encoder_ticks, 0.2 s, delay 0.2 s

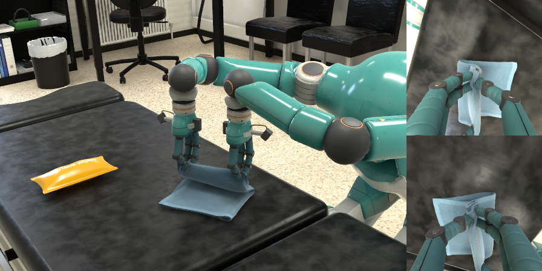R joints 118 83 -56 103 97 -101 -157, 570 -275 80, 2 -1 -100, -89 -45 -1, 2, tips 0 -12 145, 12 8 146, -12 8 146. L joints 139 20 -68 78 -88 100 115, 497 -143 80, 1 -1 -100, 90 44 0, 2, tips 0 10 145, 12 -10 146, -12 -9 146. Torso joints 125. Camera 1220 749 693, -52 -75 -40, -81 58 -4
3391,2987,1406,3222,3147,893,266,2,0,-12,145,12,8,146,-12,8,146,3629,2281,1279,2938,1052,3190,3351,2,0,10,145,12,-10,146,-12,-9,146,125

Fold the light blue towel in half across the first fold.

3377,2923,1388,3149,3109,909,243,0,0,12,132,12,-11,137,-12,-11,137,3600,2293,1258,2907,1029,3172,3297,0,0,-16,130,12,9,137,-12,10,137,125
